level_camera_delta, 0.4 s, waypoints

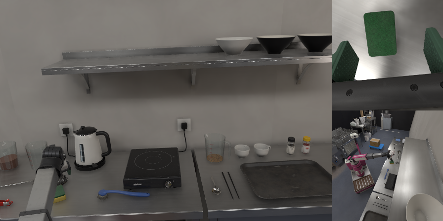R -547 677 1118, -24 84 49, 83 -8 55, 94. Camera 804, -1 32 95, 100 4 0

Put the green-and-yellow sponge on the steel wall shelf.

R450500514498507510500
